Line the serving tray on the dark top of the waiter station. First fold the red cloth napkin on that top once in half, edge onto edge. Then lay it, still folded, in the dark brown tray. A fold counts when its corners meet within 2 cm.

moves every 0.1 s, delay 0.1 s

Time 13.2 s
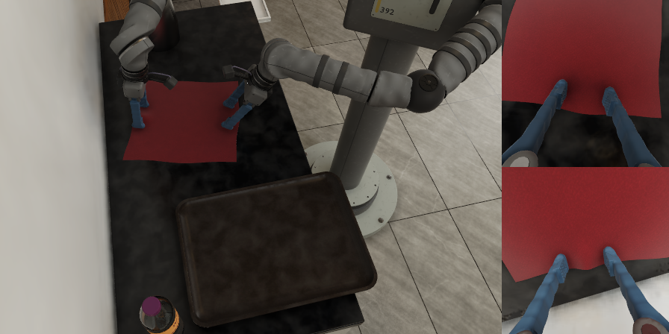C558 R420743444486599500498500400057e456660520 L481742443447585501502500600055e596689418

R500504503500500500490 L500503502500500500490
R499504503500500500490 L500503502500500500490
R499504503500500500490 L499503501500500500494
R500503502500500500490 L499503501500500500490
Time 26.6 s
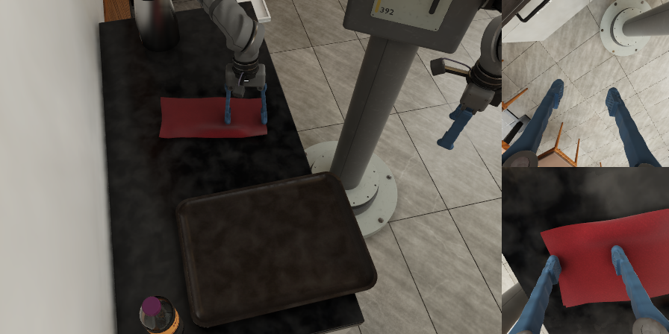C558 R494743439500598480400500500085e456670526 L610697395499600500552500586072e693645394

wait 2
R499502500500500500490
R499502500500500500490
R498502500500500500490
hold
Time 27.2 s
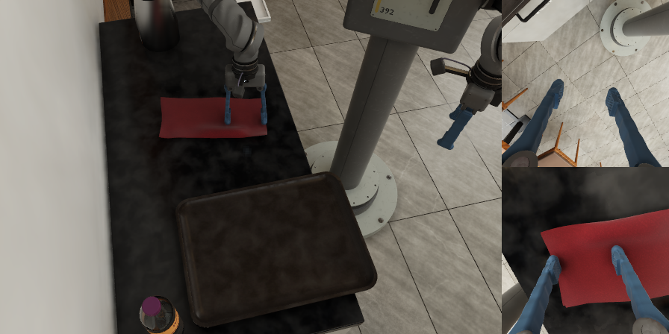C558 R494743438500598479400500500086e456670526 L610697395499600500552500586072e693645394

R497502500
R496502501
R495502501500500501490
R494502501500500501490
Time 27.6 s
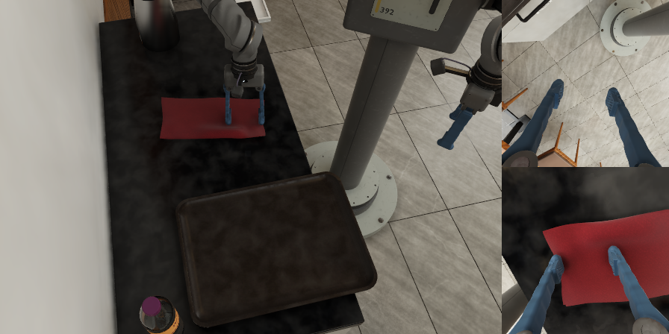C558 R493743438500598479400500500076e456670526 L610697395499600500552500586072e693645394

R494502500500501500490
R494503500500501500490
R494503500500500500490
R493503501500500501490
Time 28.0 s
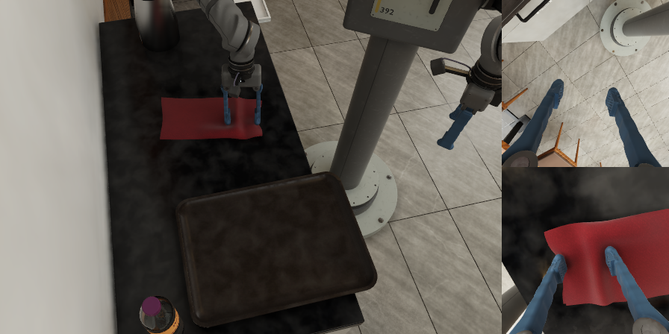C558 R492743438500598479400500500065e457670527 L610697395499600500552500586072e693645394

R493503501500500501490
R493503501500500501490
R493504501500500500490
R492504501500500500490
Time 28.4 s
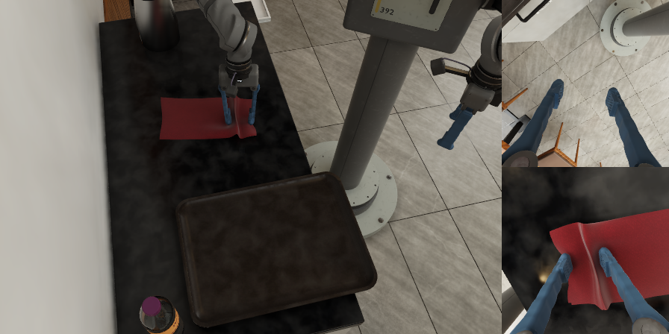C558 R490743438500598479400500500046e457669528 L610697395499600500552500586072e693645394

R491505501500500500490
R491505501500500501490
R493505501500500501490
R496504501500500501490
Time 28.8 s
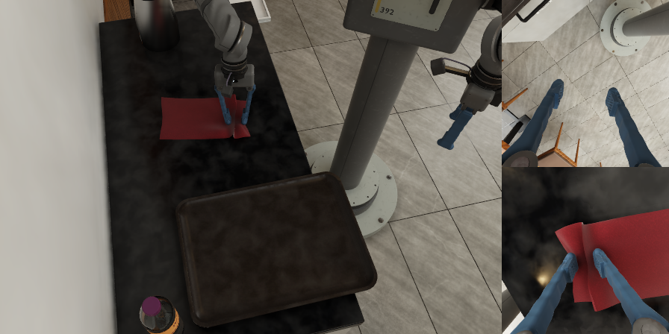C558 R487743439500598479400500500021e457669530 L610697395499600500552500586072e693645394

R498504501501500500490
R499504501501500500491
R499504500500500500492
R500503500500500501495
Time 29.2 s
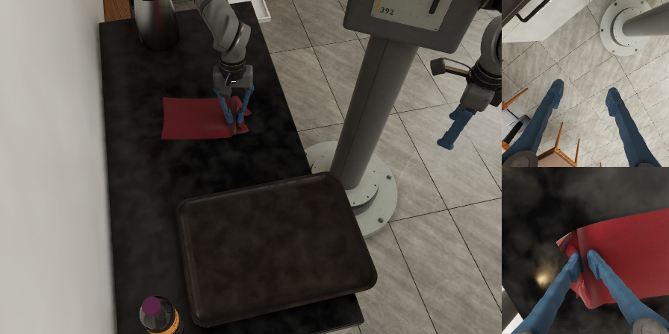C558 R487744439500598479400500500008e457669530 L610697395499600500552500586072e693645394

hold
hold
hold
hold
